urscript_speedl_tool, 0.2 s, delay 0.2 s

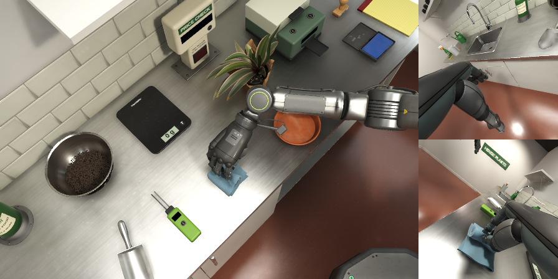R -29 1051 383, -19 95 -25, -59 -31 -74, 0, tips 17 46 148, 26 63 150, 2 58 149, -15 57 145, -33 60 130. L -79 884 -273, 0 100 0, 100 0 -2, 114, tips 18 13 147, 25 -124 148, 5 -124 149, -15 -125 145, -33 -123 122. Camera 2009, -7 90 42, 100 8 0

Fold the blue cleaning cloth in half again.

speedl(in_tool([0.002, -0.002, 0.001, 0.08, 0.00, 0.00]), a=5) # right
rq_move(255) # right
set_thumb([0.000, 0.000, 0.000]) # right
set_index([0.000, 0.000, 0.000]) # right
set_middle([0.000, 0.000, 0.000]) # right
set_ring([0.000, 0.000, 0.000]) # right
set_little([0.000, 0.000, 0.000]) # right
speedl(in_tool([-0.002, 0.000, 0.001, 0.00, 0.00, 0.00]), a=5) # left
rq_move(0) # left
set_thumb([0.000, 0.000, 0.000]) # left
set_index([0.000, 0.000, 0.000]) # left
set_middle([0.000, 0.000, 0.000]) # left
set_ring([0.000, 0.000, 0.000]) # left
set_little([0.000, 0.000, 0.000]) # left
